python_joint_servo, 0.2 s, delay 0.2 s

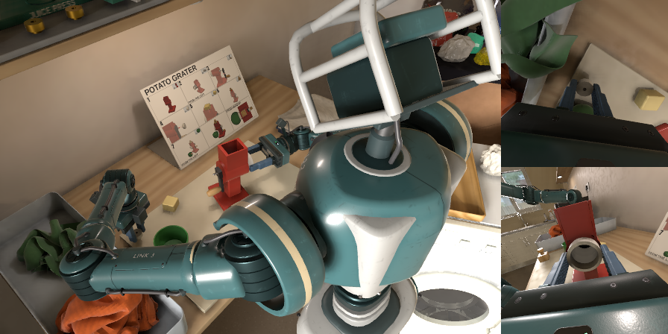R joints 32 43 -55 77 -24 55 -112, 480 -109 957, 17 99 -1, 99 -17 1, 58. L joints 65 42 -83 77 74 -76 61, 521 265 876, 0 0 -100, 43 -90 1, 28. Torso joints 483. Base. Camera -185 440 1753, 55 -47 -69, -65 -76 0
right.servo_j([0.559, 0.745, -0.961, 1.340, -0.423, 0.964, -1.953])
right.gripper.move(0.058)
left.servo_j([1.142, 0.729, -1.451, 1.339, 1.300, -1.331, 1.070])
left.gripper.move(0.028)
torso.move(0.483)
base.move(0.000, 0.000, 0.000)

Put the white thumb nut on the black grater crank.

right.servo_j([0.559, 0.742, -0.962, 1.343, -0.423, 0.959, -1.953])
right.gripper.move(0.045)
left.servo_j([1.160, 0.740, -1.441, 1.360, 1.309, -1.360, 1.075])
left.gripper.move(0.015)
